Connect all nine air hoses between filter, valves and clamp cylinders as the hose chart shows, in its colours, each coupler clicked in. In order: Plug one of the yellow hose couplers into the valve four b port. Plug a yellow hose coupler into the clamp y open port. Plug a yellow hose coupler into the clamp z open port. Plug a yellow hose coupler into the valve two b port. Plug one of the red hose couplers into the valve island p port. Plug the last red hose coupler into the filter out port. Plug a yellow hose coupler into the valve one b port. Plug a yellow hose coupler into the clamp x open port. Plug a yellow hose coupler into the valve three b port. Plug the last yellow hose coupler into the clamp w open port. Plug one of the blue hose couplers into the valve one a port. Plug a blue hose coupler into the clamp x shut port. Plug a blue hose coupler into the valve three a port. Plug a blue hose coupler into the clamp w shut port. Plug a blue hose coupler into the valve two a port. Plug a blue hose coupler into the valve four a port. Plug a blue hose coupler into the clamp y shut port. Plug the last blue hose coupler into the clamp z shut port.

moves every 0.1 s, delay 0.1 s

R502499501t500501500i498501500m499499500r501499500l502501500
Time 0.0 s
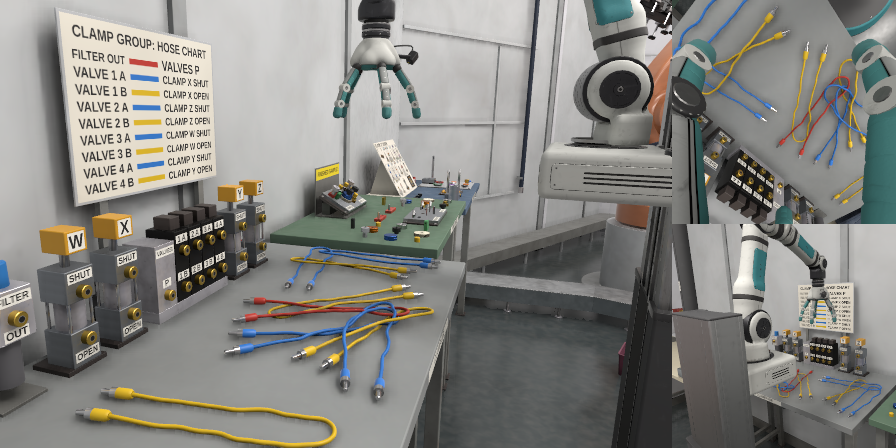C512 R519499531500600500458500409158t500410647i585472647m553573647r447573647l415472647e612401507

Rt500505500i494502501m496495501r504495501l506502501
Rt500527507i481506505m488484505r512484505l519506505
Rt500532507i481506505m488484505r512484505l519506505
Rt500532505i481506504m488484504r512484504l519506504
Rt500536498i481506502m488483502r512483502l519506502
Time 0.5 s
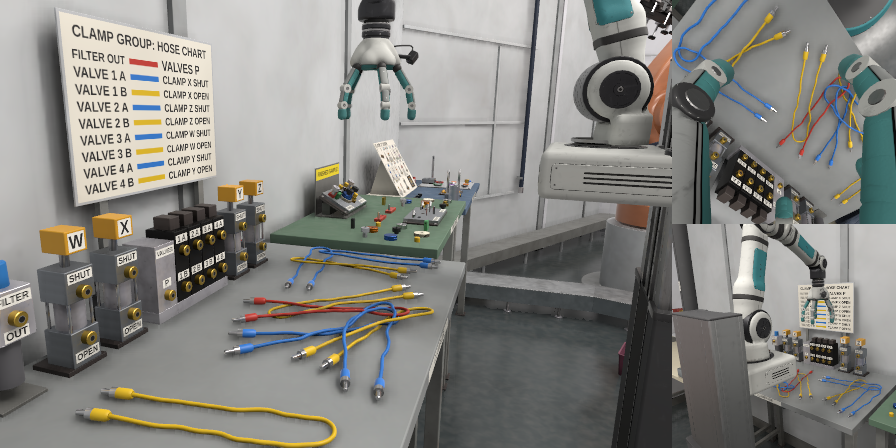C512 R519499531500600500458500409121t500438653i568478651m542558651r458558651l432478651e612401507

Rt500538492i481506501m488483501r512483501l519506501
Rt500538486i481506499m488483499r512483499l519506499
Rt500535480i481506498m488484498r512484498l519506498
Rt500529480i481506497m488484497r512484497l519506497
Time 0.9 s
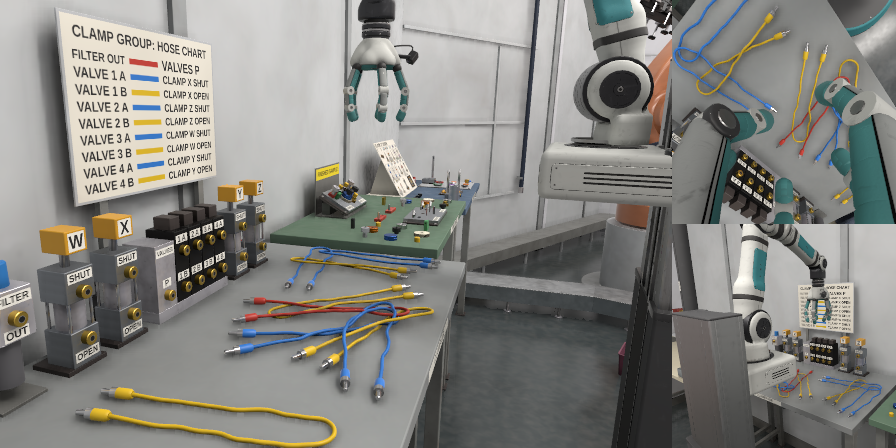C512 R519499531500600500458500409058t500484643i546485652m528539652r472539652l454485652e612401507

Rt500522483i482506495m489484495r511484495l518506495
Rt500518486i486505496m489485494r511485494l514505496
Rt500516486i491503497m489485493r511485493l509503497
Rt500515480m490486492r510486492
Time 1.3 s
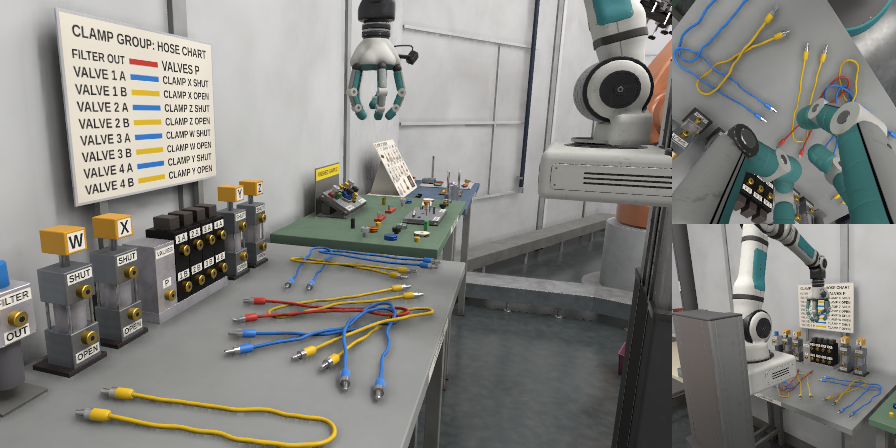C512 R519499531500600500458500409028t500511624i527491648m516522647r484522647l473491648e612401507

Rt500512481m490486491r510486491
Rt500507486m491487490r509487490
R503498501m491488490r509488489
Rm491490491r510489488
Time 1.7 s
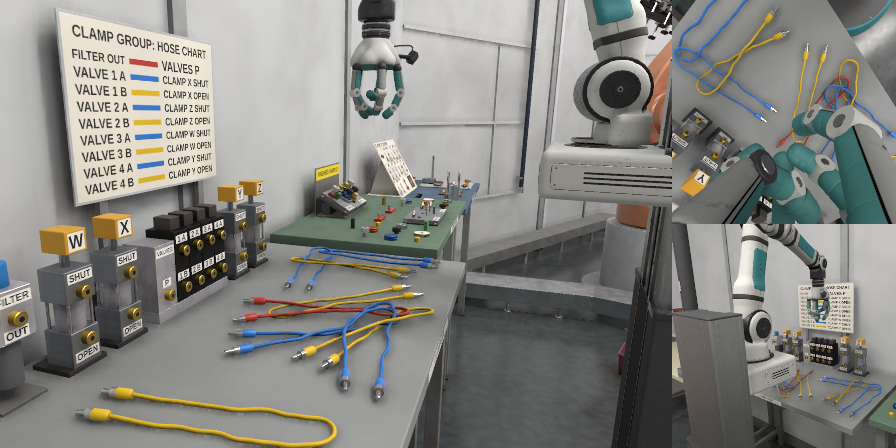C512 R519499531500600500458500409013t500527602i523492647m506506638r494506638l477492647e612401507

Rm490492491r511491488
Rm489493491r512492487
Rm488494491r512493487
Rt500495513m495504504r508500501
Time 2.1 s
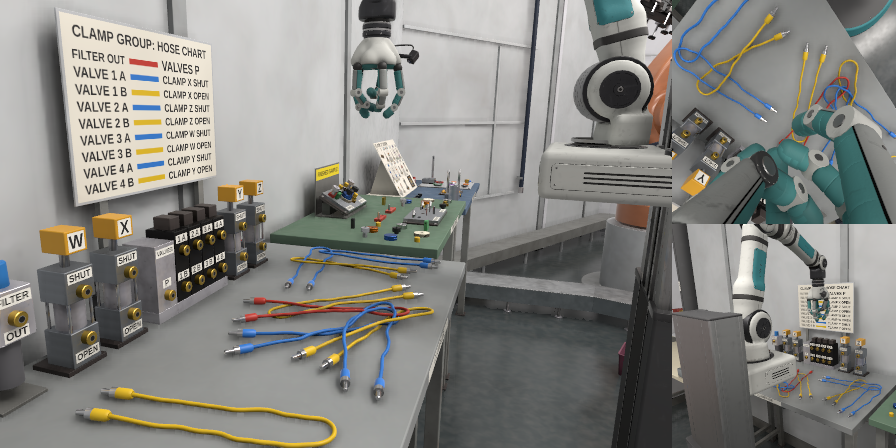C512 R519499531500600500458500409012t500528600i523492647m505495632r495496631l477492647e612401507

Rt500483529m503516511r499515510
Rt500480531m504517511r498516510
Rt500486512m504515509r496514509
Rt500486506r497508506
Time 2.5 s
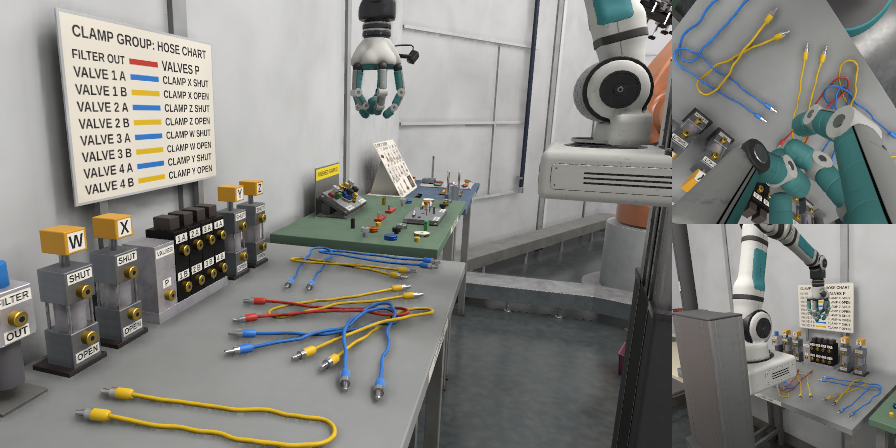C512 R519499531500600500458500409007t500513627i523492647m508509642r492507641l477492647e612401507

Rt500486506r498506505
Rt500484508m501502501
Rt500487504
Rt500487503
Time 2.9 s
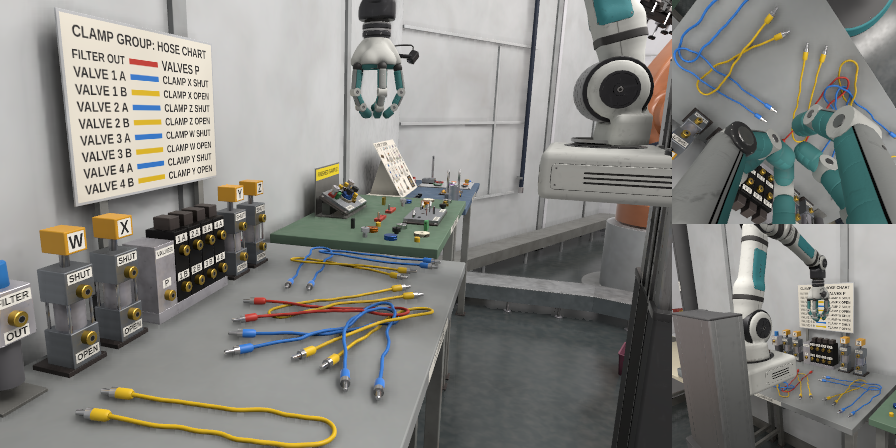C512 R519499531500600500458500409008t500498633i523492647m510514646r490514646l477492647e612401507

Rt500487502
Rt500483505
Rt500479509
Rt500482509
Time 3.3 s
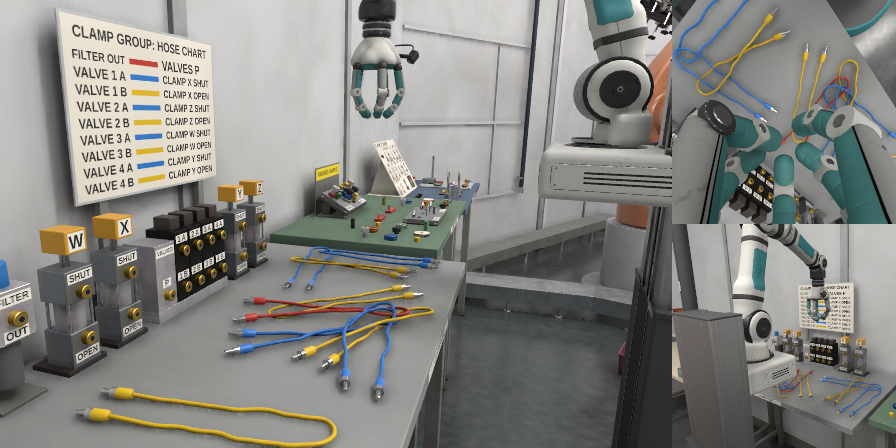C512 R519499531500600500458500409023t500478639i523492647m511515646r489515647l477492647e612401507

Rt500489506i492503500
Ri485505493
Ri484505491
Ri484505490
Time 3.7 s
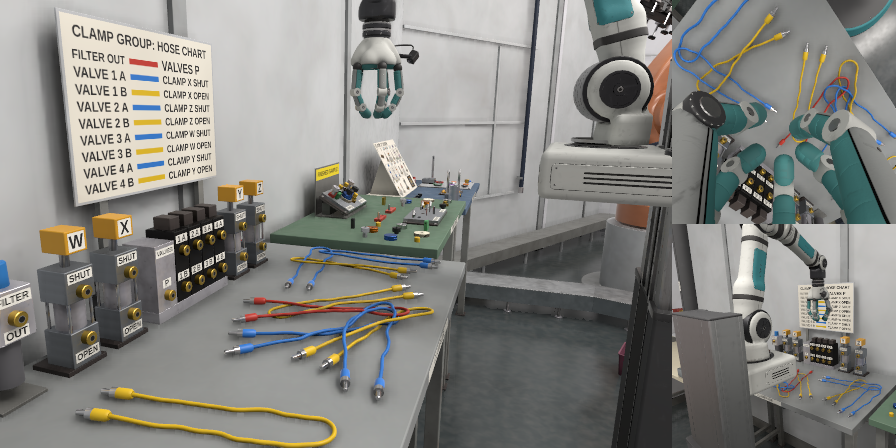C512 R519499531500600500458500409032t500463646i514496644m511515646r489515647l477492647e612401507

Ri485505489
Ri486505488
Ri487504487
Ri488504486
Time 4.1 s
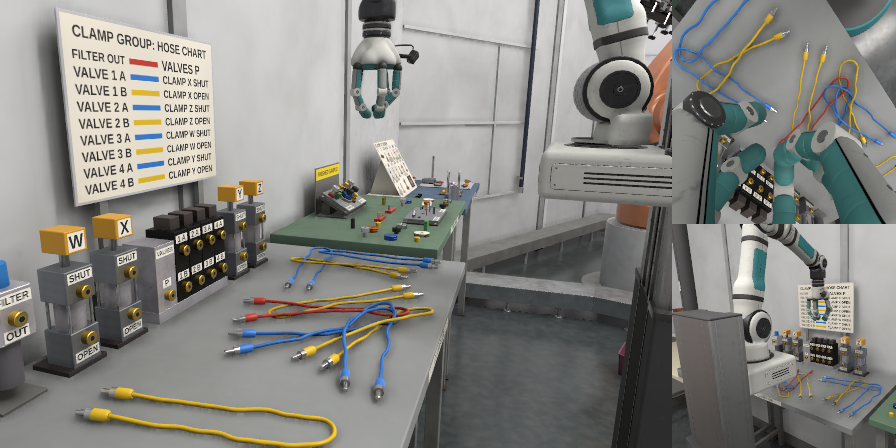C512 R519499531500600500458500409033t500463647i496502630m511515646r489515647l477492647e612401507

Ri489503486
Ri490503485
Ri491503485
Ri494502488
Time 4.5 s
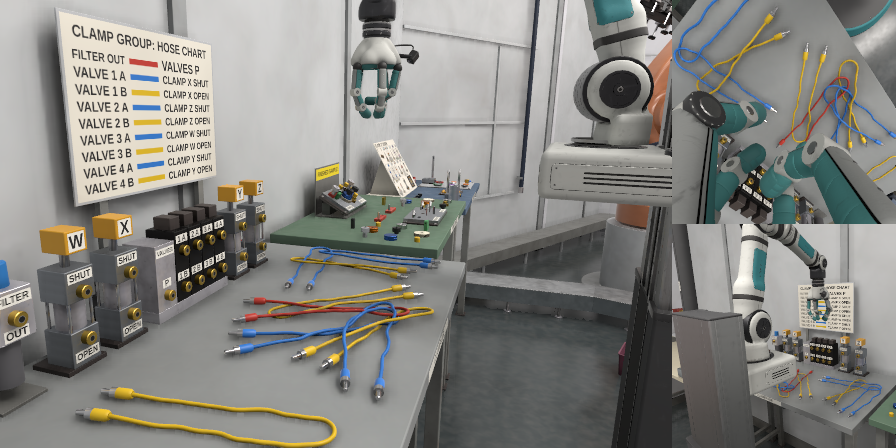C512 R519499531500600500458500409032t500463647i483505613m511515646r489515647l477492647e612401507

Ri497501490
Ri499500493l508503500
Ri500500494l515505494
Ri501500494l516505491
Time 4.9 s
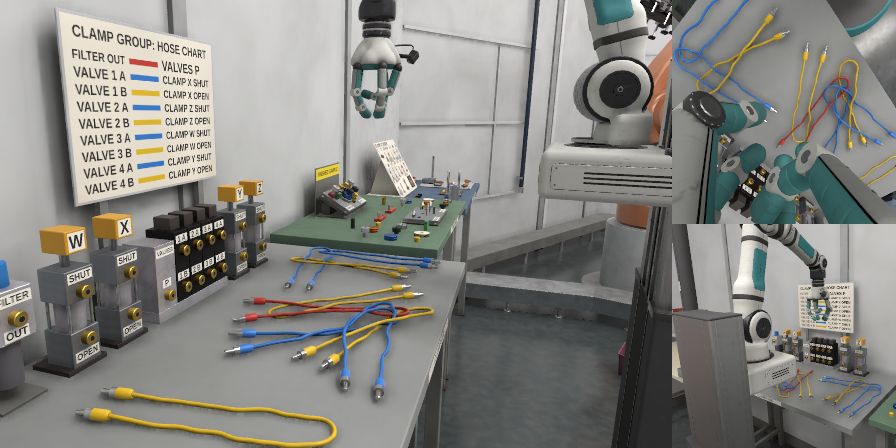C512 R519499531500600500458500409032t500463647i479507601m511515646r489515647l480494647e612401507

Ri501500494l516505490
Ri501500495l515505489
Rl513504490
Rl512504490
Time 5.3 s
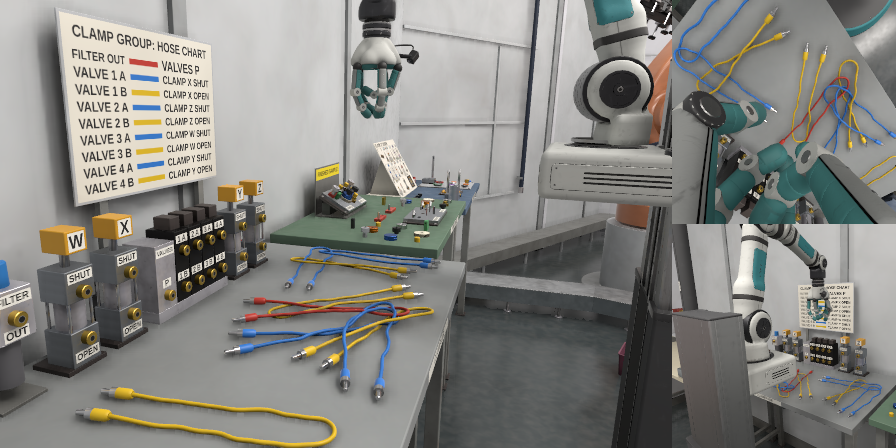C512 R519499531500600500458500409032t500463647i480507594m511515646r489515647l500500635e612401507

Rl511503491
hold
hold
R502503502
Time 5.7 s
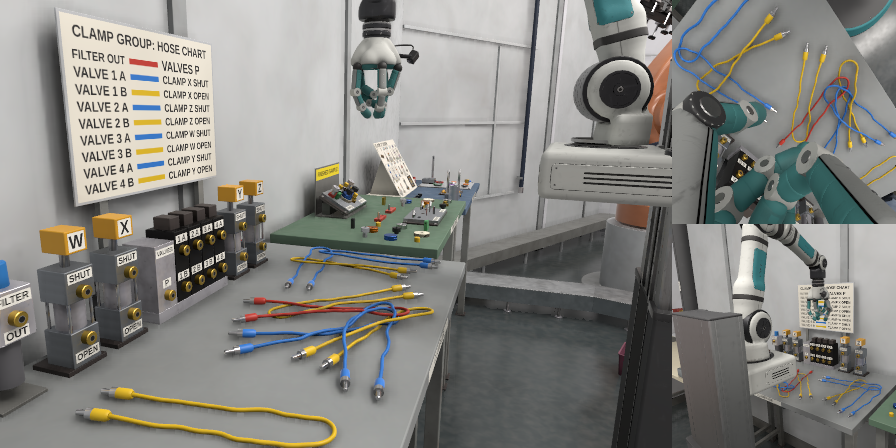C512 R519499531500600500458500409032t500463647i480507594m511515646r489515647l511503625e612401507

R503508503499499499500
R504515505499498497500
R505521507499498496500
R505527509499498496500
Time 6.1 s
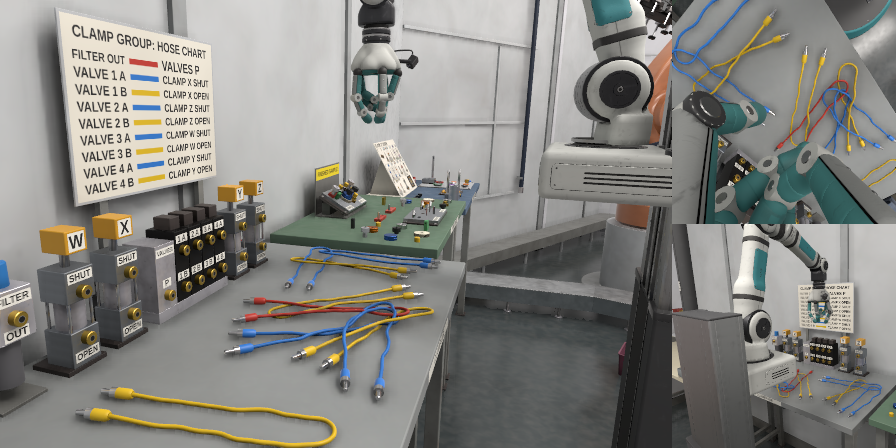C512 R520504533503600499460501409032t500463647i480507593m511515646r489515647l512504625e608402508

R506532510499497495500
R507533510498497495500
R506533510498497495500
R506533510499496495500
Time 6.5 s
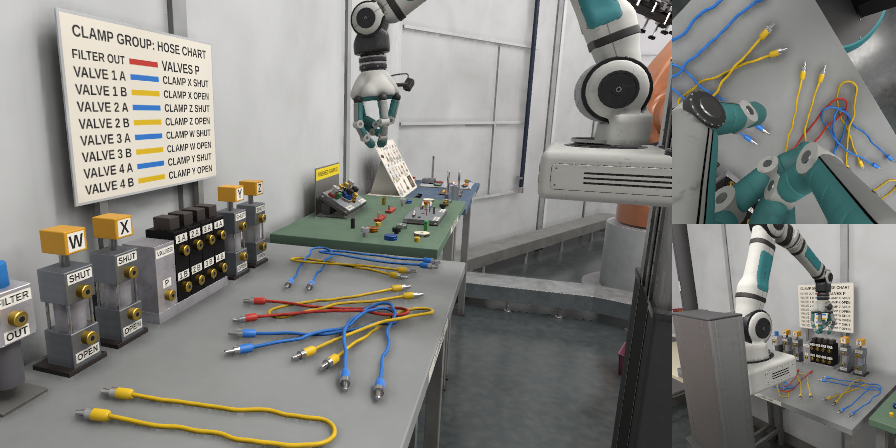C512 R522518537511599497463501407032t500463647i480507593m511515646r489515647l512504625e599406512

R507534510499496495500
R508534510498497495500
R507534510498497495500
R506534509499497495500
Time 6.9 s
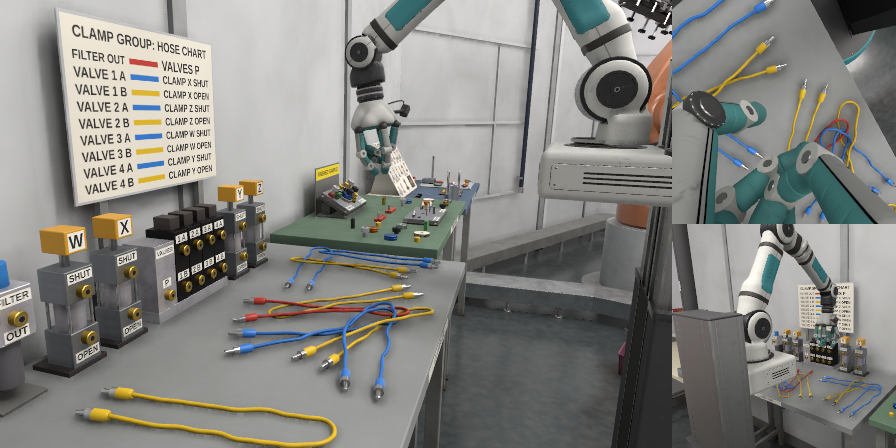C512 R525534541520598495469501405032t500463647i480507593m511515646r489515647l512504625e588412517

R506534509499497495500
R506534509499497495500
R506534510499497494500
R506533510498496494500
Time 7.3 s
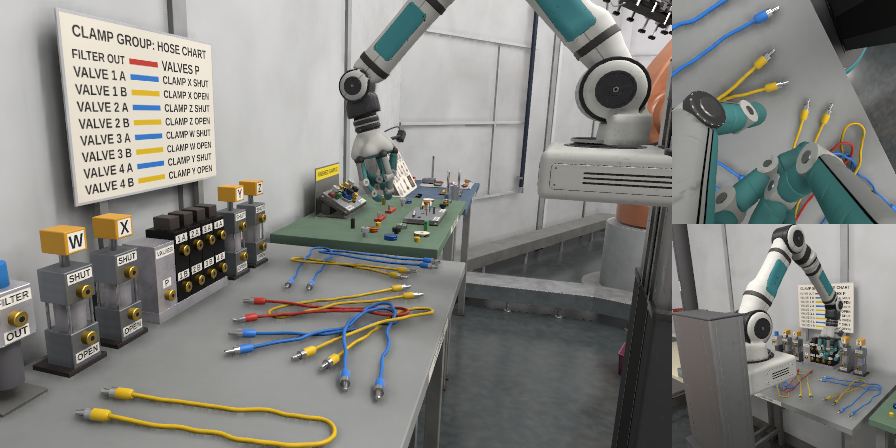C512 R527549544528596494473502404033t500463647i480507593m511515646r489515647l512504625e577420523

R506534509498496495500
R506534509499497495500
R506534510499497495500
R506534510499497495500
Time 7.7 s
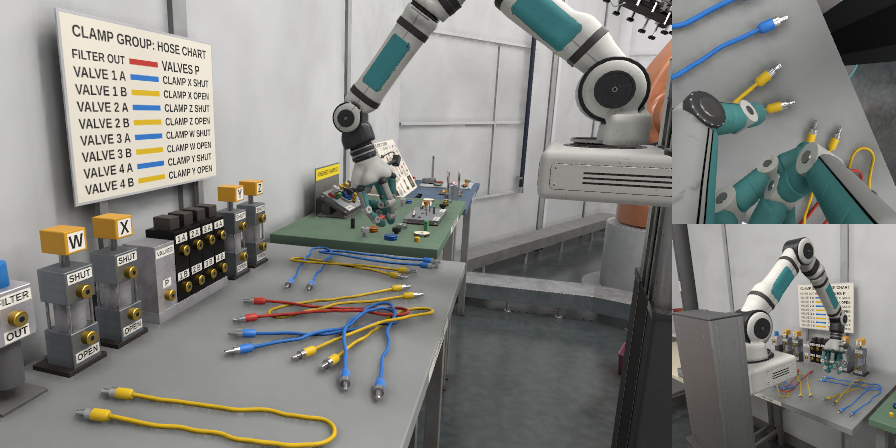C512 R529563548536593493478501402033t500463647i480507593m511515646r489515647l512504625e570428527

R506533510499497495500
R505529509499497496500
R504524507499498497500
R504516504499498498500
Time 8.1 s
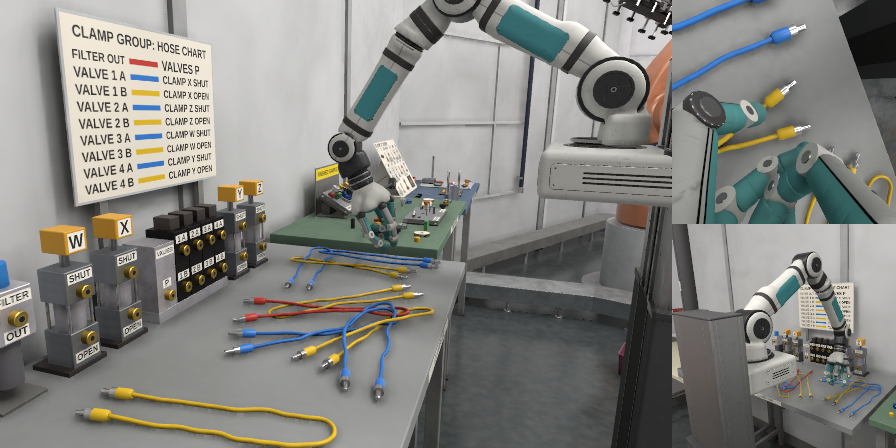C512 R532579553545589493483501401033t500463647i480507593m511515646r489515647l512503625e560443533

R503510503
hold
R501500501500500500500
hold
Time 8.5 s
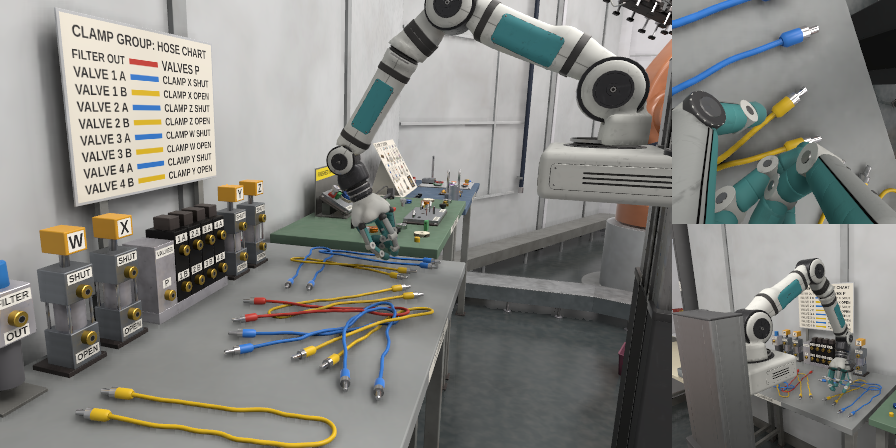C512 R532583554546588493484500401033t500463647i480507593m511515646r489515647l512503625e559445533

hold
R504502500
R506505501499501500500
R508508502497502501500
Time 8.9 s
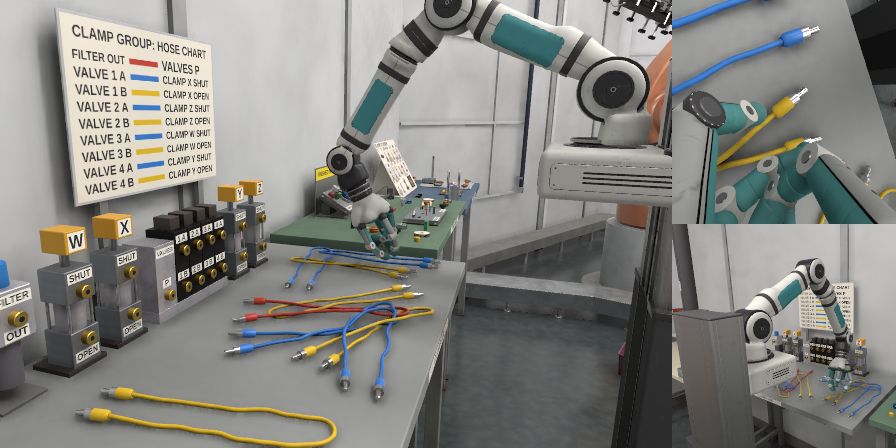C512 R533583553546588492484500401033t500463647i480507593m511515646r489515647l512504625e559446534

R509510502496503501500
R510510501496504501500
R509510502496503501500
R507508502497502501500
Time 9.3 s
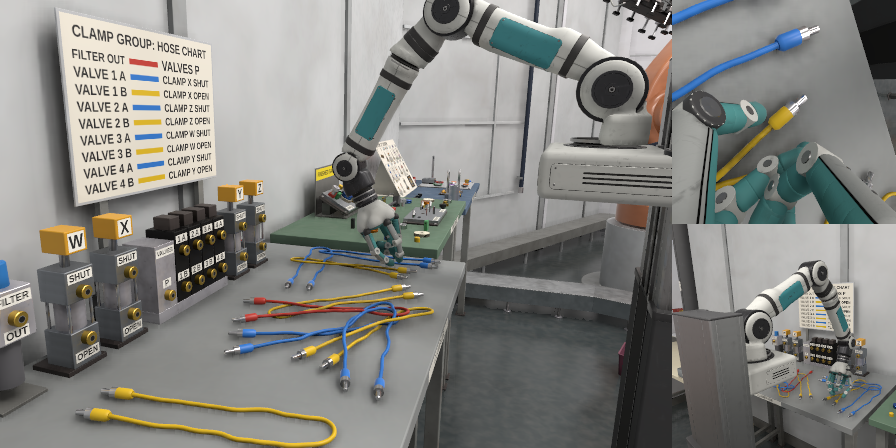C512 R536588554545588485479494402033t500463647i480507593m511515646r489515647l512503625e560448538

R505506501498502501500
hold
R502500500
hold
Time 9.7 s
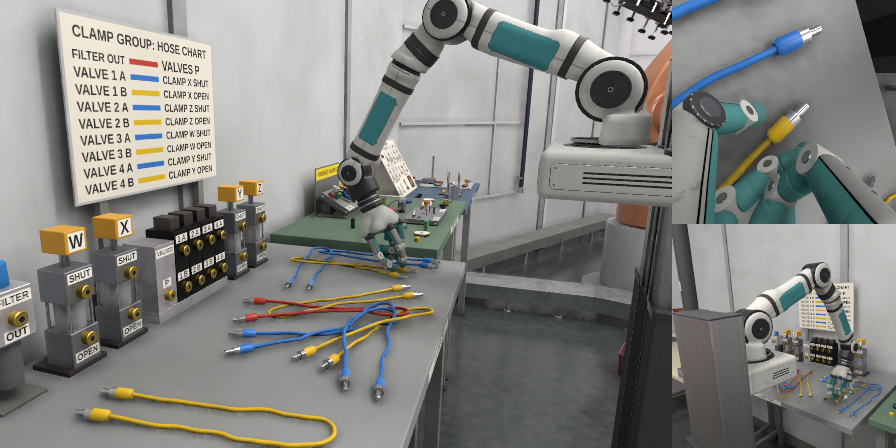C512 R538590554544588482477491403033t500463647i480507593m511515646r489515647l512503625e560449539

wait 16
R503500501500499500500
R505501502
R506502502
R505503501500499500500
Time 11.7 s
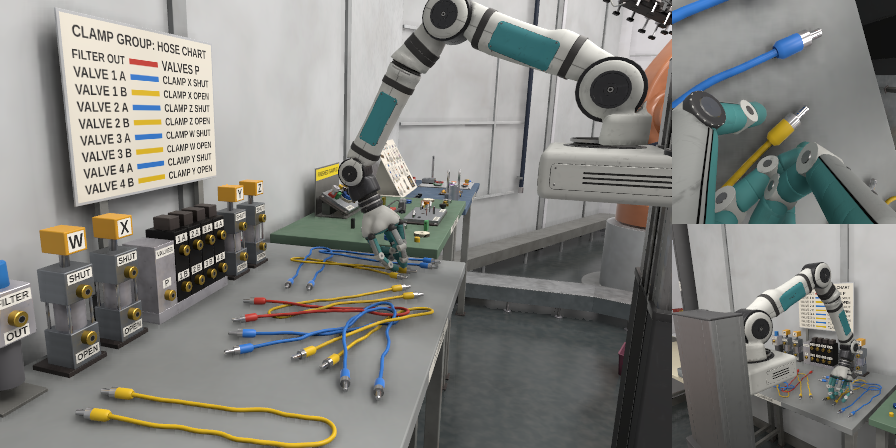C512 R539591555544588482478491403033t500463647i480507593m511515646r489515647l512503625e560450540

R504503500
R504503499
R503502499
R502501500
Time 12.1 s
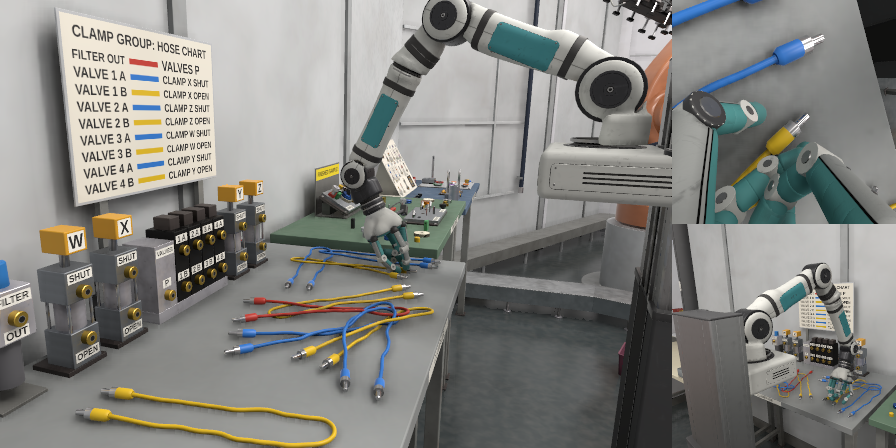C512 R540592554544588483479491403033t500463647i480507593m511515646r489515647l512503625e560450540

hold
hold
R502500500t500507500m495493500r505493500
Rt500510504
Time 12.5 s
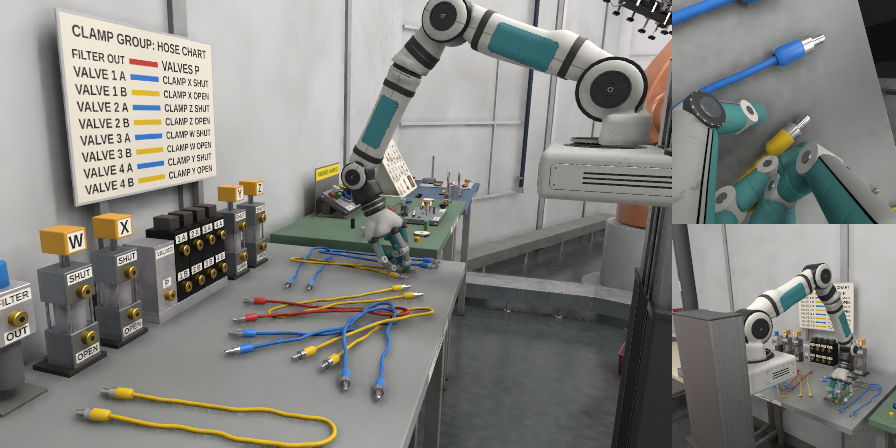C512 R540593555544588483479491403032t500463647i480507593m511515646r490515647l512503625e560450540

Rt500509504m495493499r504493499
Rt500510503m497496500r504493499
Rt500510502r503496500
Rt500510501r503498500
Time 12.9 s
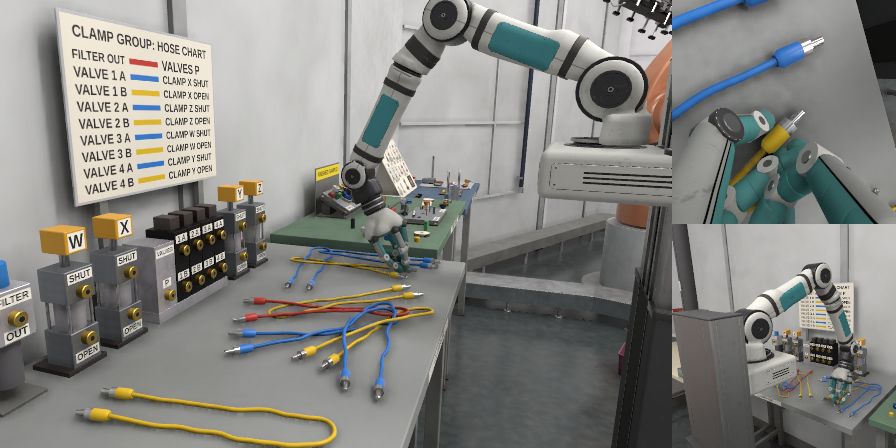C512 R540592555544588483479492403012t500477651i480507593m507507647r493507648l512503625e560450540

Rt500510501m498499499r502500499
Rt500517495
Rt500529485r503498497
Rt500522489r505495495
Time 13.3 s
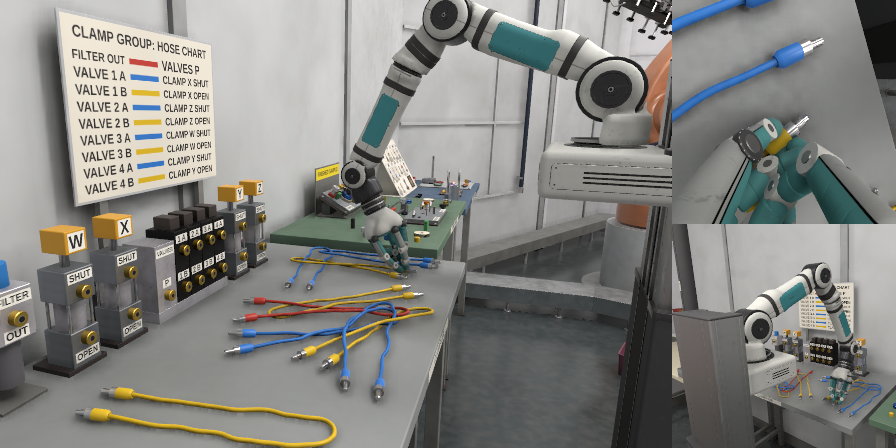C512 R540592555544588483479492403009t500487651i480507593m507509648r493512649l512503625e560450540

Rt500514493m496496498r506490494
Rt500504497m494490495r506484491
Rt500494501m493486493
Rt500486503m493484491
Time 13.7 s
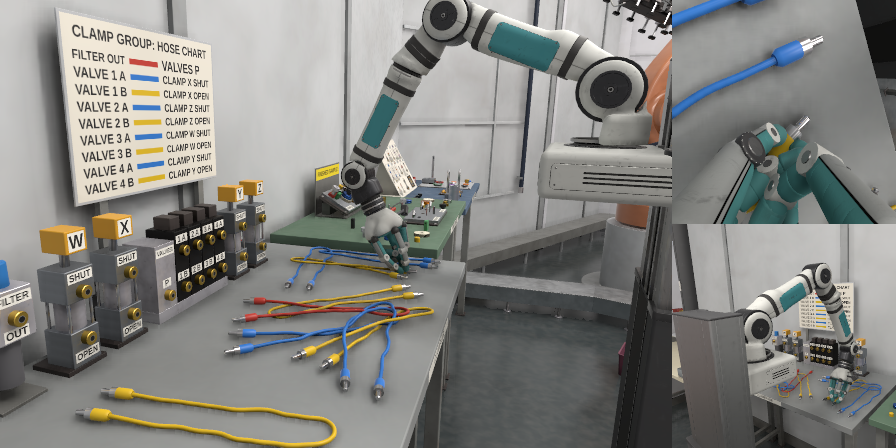C512 R540592554544588483479492403009t500486651i480507593m507508648r494512648l512503625e560450540

Rt500485503m492485490
Rt500489501m491488490r506489493
Rt500514494m498503501
Rt500518493m499505502
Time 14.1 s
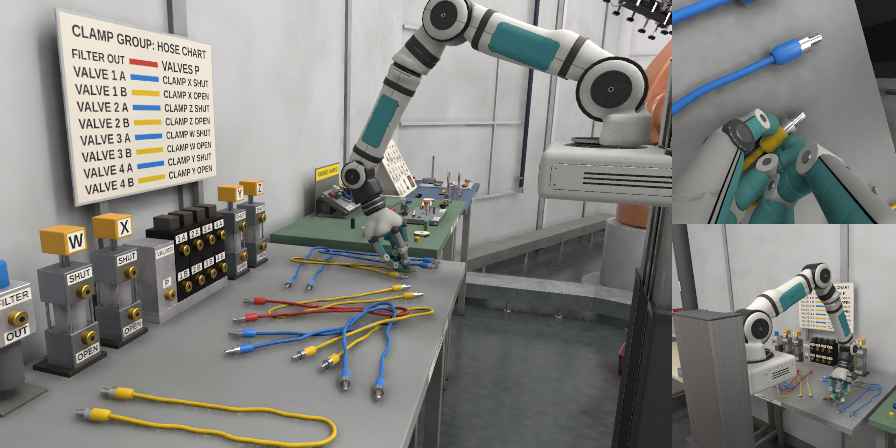C512 R540592554544588483479492403007t500479651i480507593m506501645r494504645l513502623e560450540

Rm499507503
Rm496507502r505491494
Rt500512494m496503500r504489493l500501500
Rt500511495m497500499r505488493
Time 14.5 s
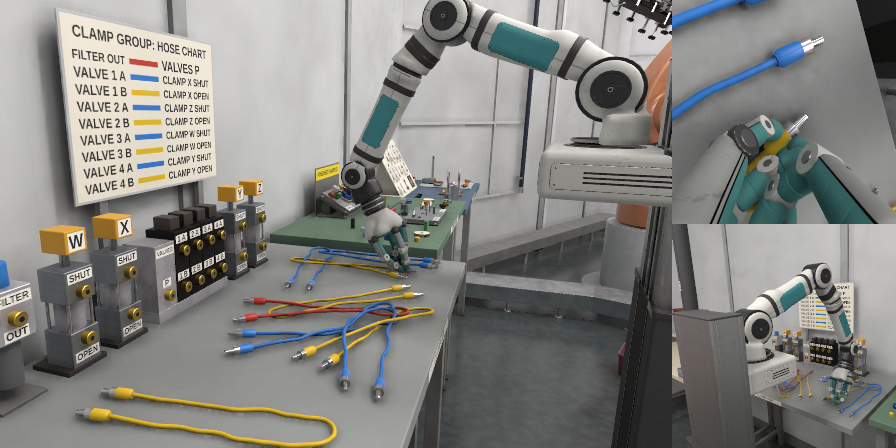C512 R540592555544588483479492403008t500485650i480507593m508508649r495508646l512503624e560450540

Rt500510495
hold
Rr504488493
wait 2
R501500500
R501498500
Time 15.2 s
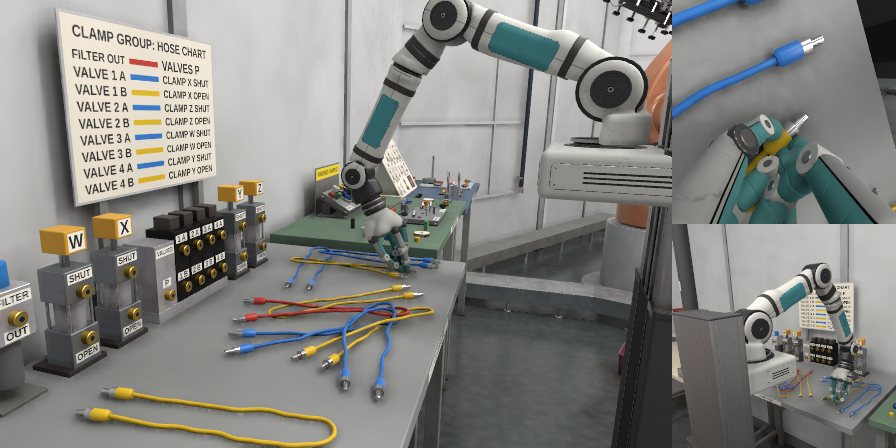C512 R540592555544588483479492403008t500484650i480507593m508508648r495507646l512504624e560450540

R501495500
R502493500
R502492500
R501491500
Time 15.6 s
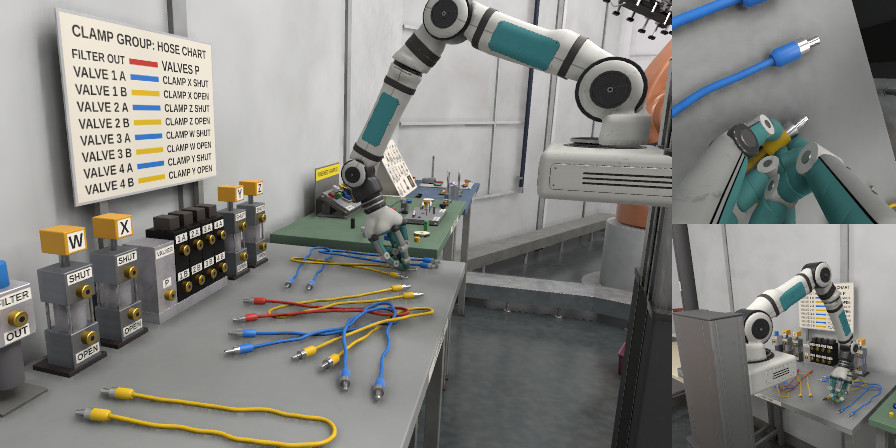C512 R541590555544588483479491403007t500484650i480507593m508508648r494507646l512504624e561448540

R500491500
R501493500
R501494500
R501495501
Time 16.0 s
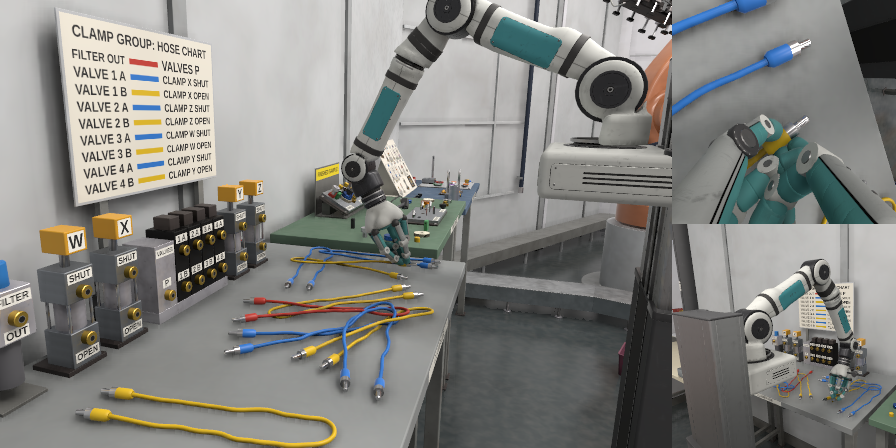C512 R541587554544588483479491403007t500484650i480507593m508508648r494507646l512504624e562446539

hold
hold
hold
hold
hold
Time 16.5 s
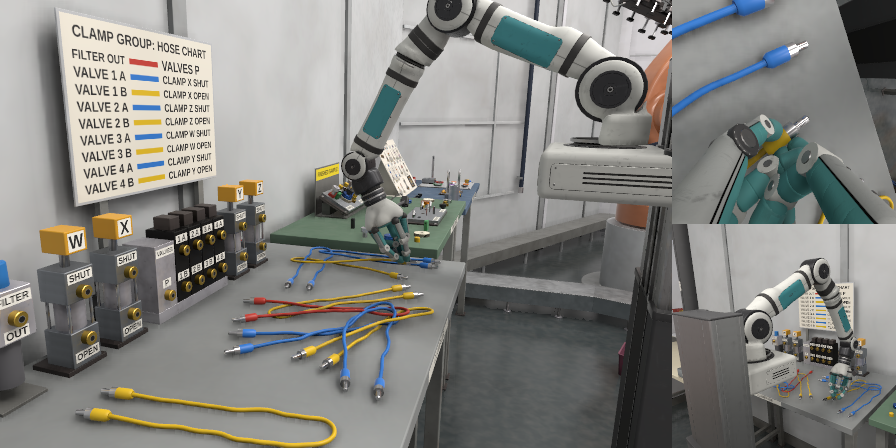C512 R540586555544588483479491403007t500484650i480507593m508508648r494507646l512504624e562446539

R501500499
hold
hold
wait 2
R500498499500502500500
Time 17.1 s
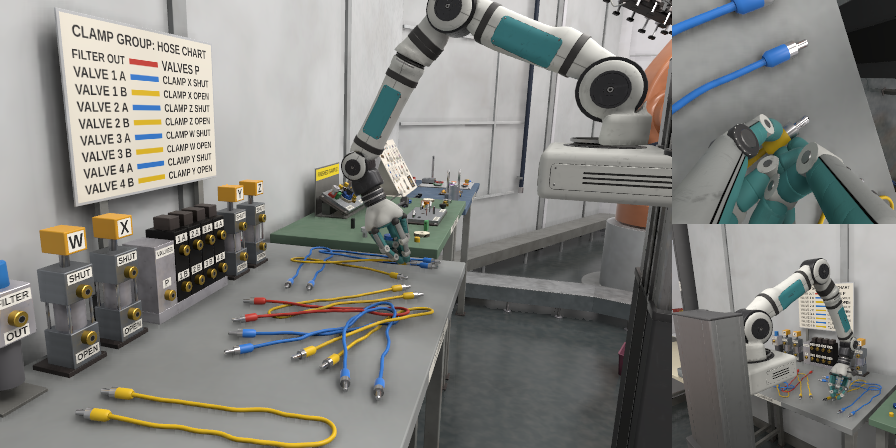C512 R540587554544588483479491403007t500484650i480507593m507508648r494506646l512504624e562446539

R498496498500504500500
R495493496501506500500
R493491493502509499500
R491489490502512499500
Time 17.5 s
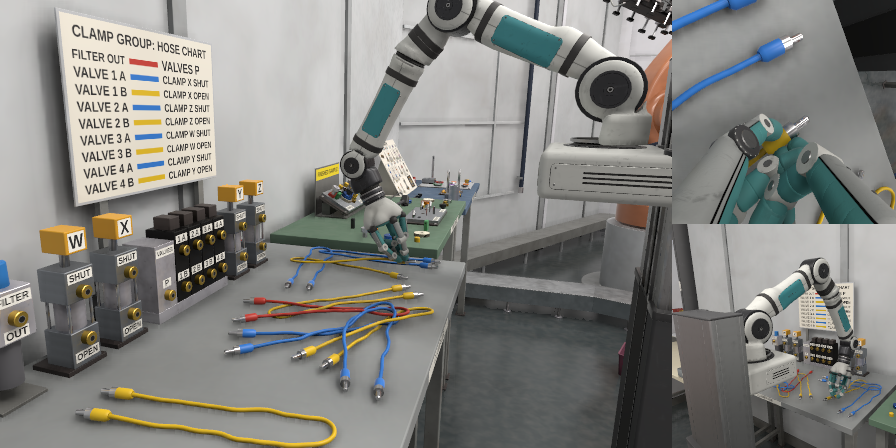C512 R539585553543588481472493404007t500484650i480507593m507508648r494506646l512504624e562445538

R488488489502515499500
R487487489502516499500
R487486488502517499500
R487487488502517499500
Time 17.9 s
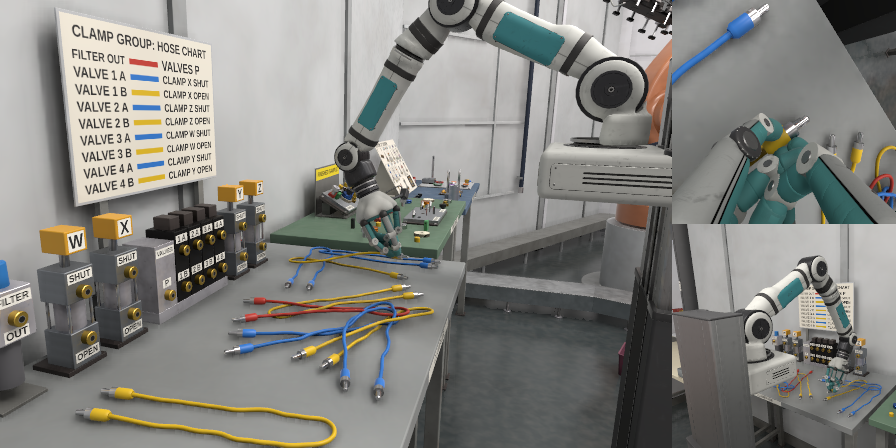C512 R533580548540588474451497413007t500484650i480507593m507508648r494506646l512504624e563442536

R487488489502517499500
R488490489501517499500
R489493490500518500500
R489495491500518500500
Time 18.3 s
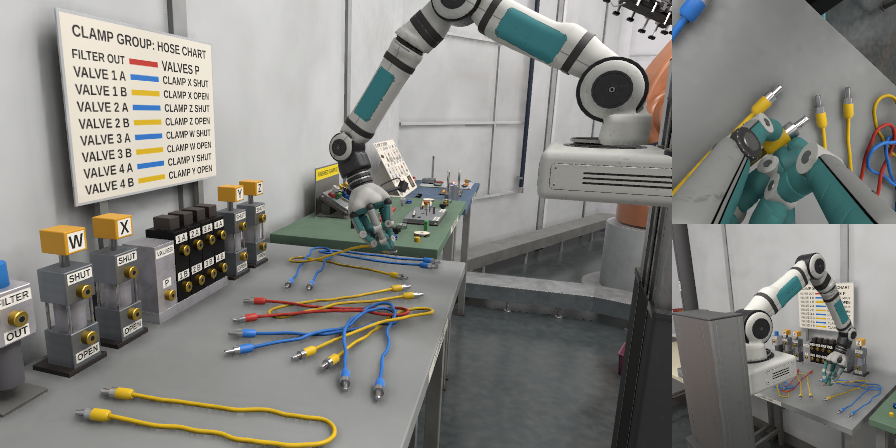C512 R526575542534588467430500429007t500484650i480507593m507508648r494506646l512504624e563440535

R489497491500518500500
R488498491500517501500
R489498491500517501500
R490497491500518500500
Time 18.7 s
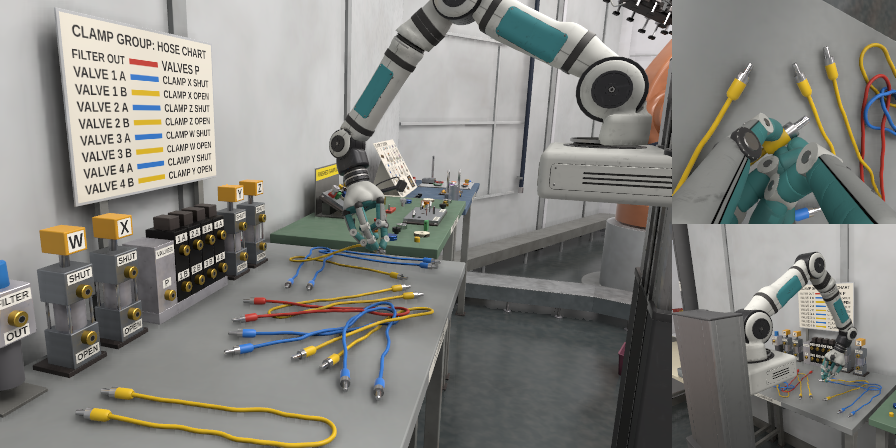C512 R520574538523588460413500450007t500484650i480507593m507508648r494506646l512504624e564439535

R490497491499518500500
R489497491499518501500
R489498492500518501500
R490498491500517500500
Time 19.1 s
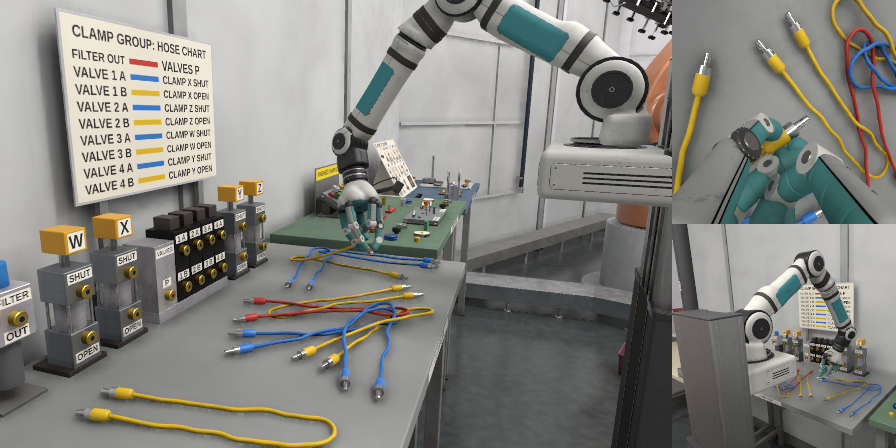C512 R515573534511588455403500476007t500484650i480507593m507508648r494506646l512504624e565438534

R489497491500517500500
R489497491500518501500
R489497491500518501500
R489497491499518500500
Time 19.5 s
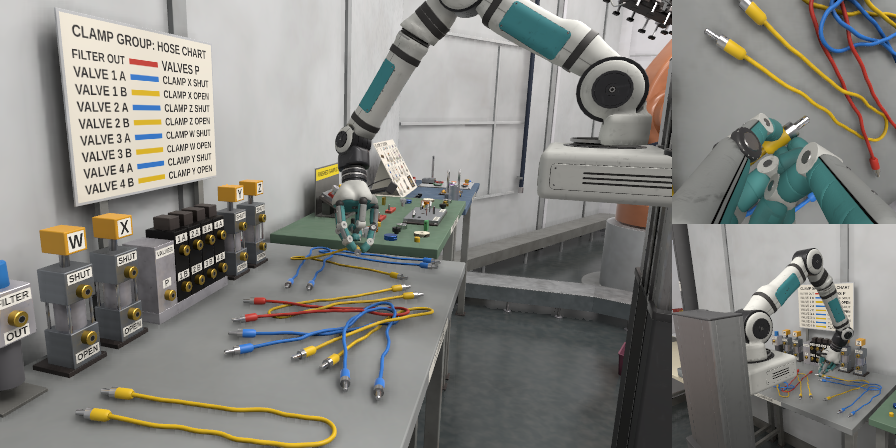C512 R509573529499588453400500502007t500484650i480507593m507508648r494506646l512504624e566435532

R490498490499517500500
R489498490500517501500
R489497490500518501500
R489497491500518500500
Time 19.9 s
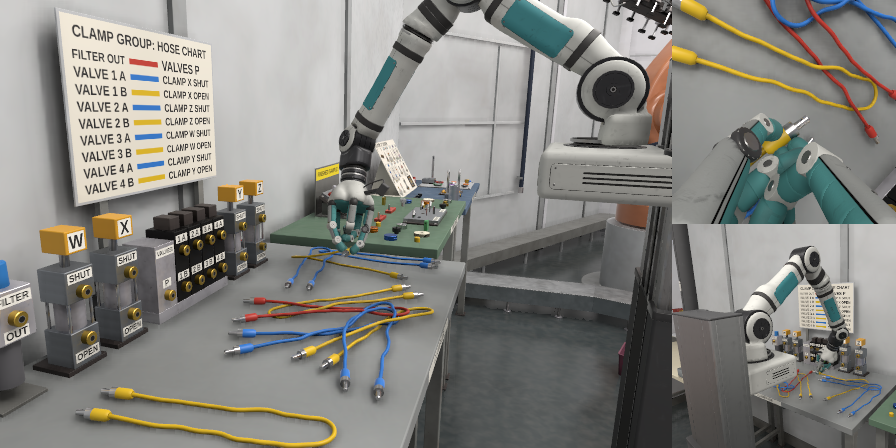C512 R503572525486588455404500529007t500484650i480507593m507508648r494506646l512504624e566433529

R489498492500517500500
R487498494500517500500
R487499495500518500500
R486501496500518500500
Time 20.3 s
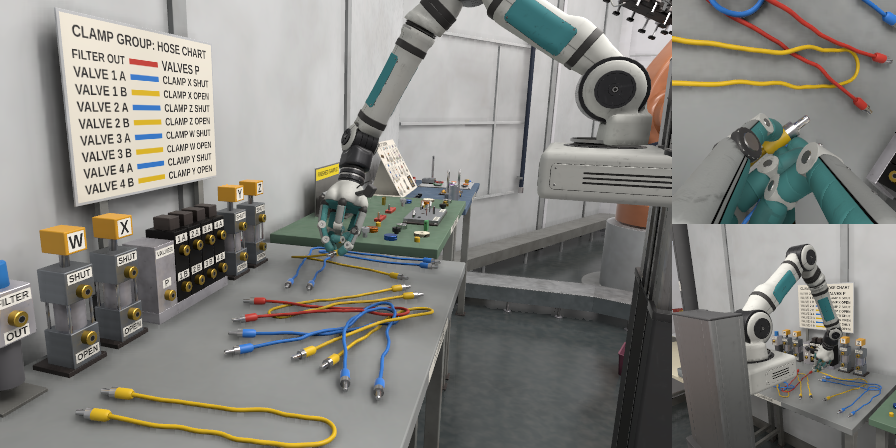C512 R498572522477588459414500550007t500484650i480507593m507508648r494507646l512504624e566432527

R485502498500518500500
R484502499500517500500
R484501499501517500500
R484501498501518500500
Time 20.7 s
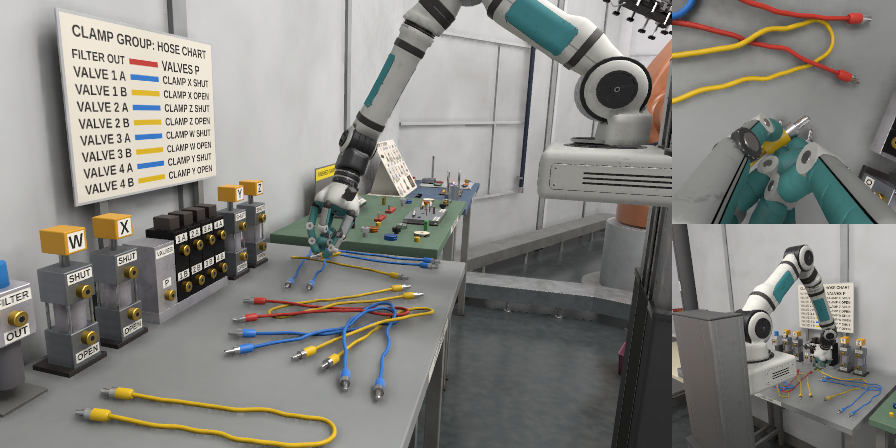C512 R489573521466589468433501574007t500484650i480507593m507508648r494507646l512504624e564433523

R484502498500518500500
R484502498500518500500
R484502498500517500500
R483502498500517500500
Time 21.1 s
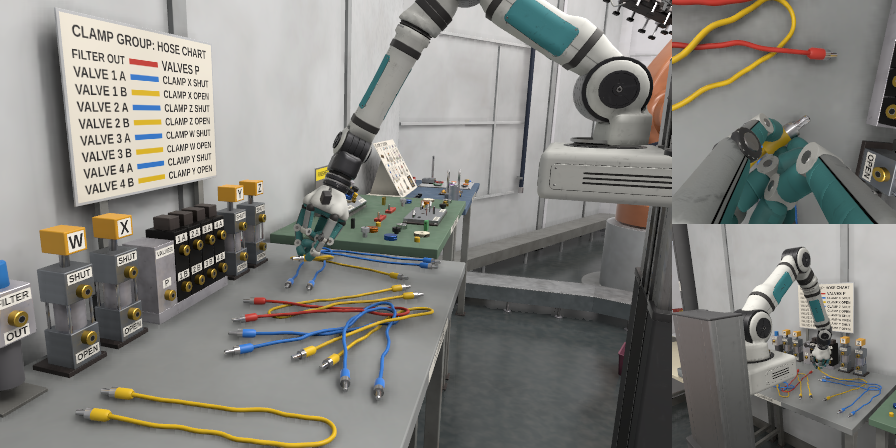C512 R481574520460589479456501590007t500484650i480507593m507508648r494507646l512504624e562434519

R483502498501518500500
R484501499501518500500
R485501498500517500500
R487501499500514499500
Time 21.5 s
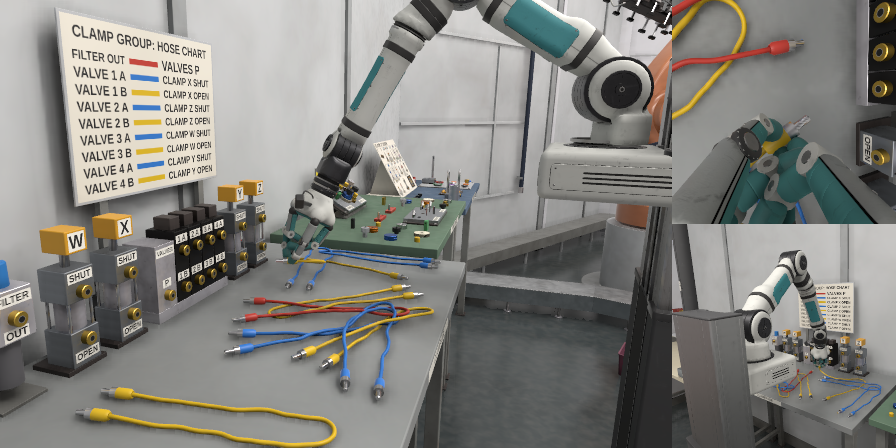C512 R473576520456590491481501598007t500484650i480507593m507508648r494507646l512504624e559437514

R489500499500511500500
R491500500500511500500
R492501499500510500500
R492501499500509500500
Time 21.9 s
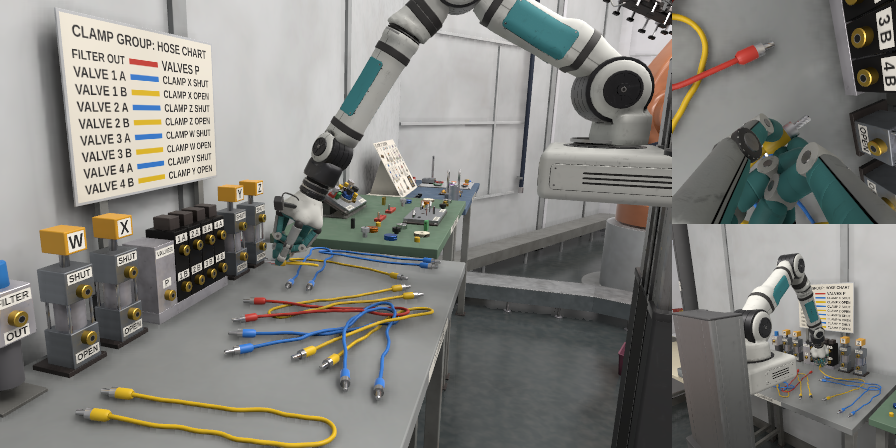C512 R468577519456590499498501600007t500485650i480507593m507508648r494507646l512504624e557439512

R493501499500509500500
R493500499500509500500
R490501500500509500500
R487502502501510500500
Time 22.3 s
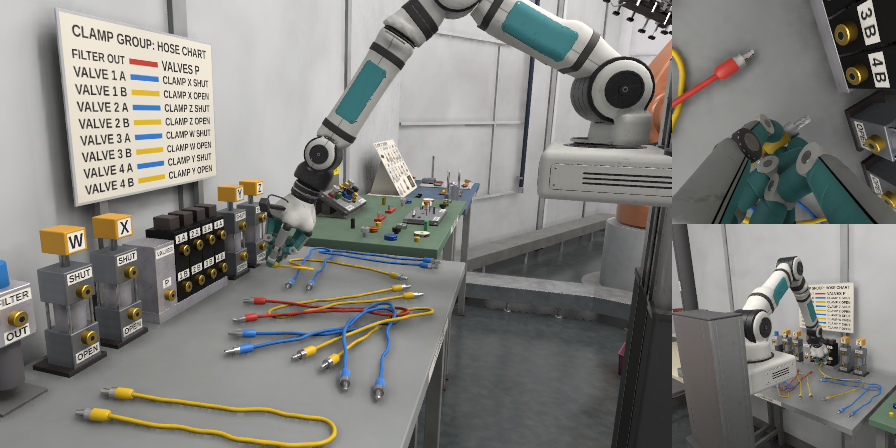C512 R464578519457590504511501599007t500485649i480507593m507508648r494507646l512504624e555442509

R486503503501509500500
R486504504500507500500
R486504505
R488504505
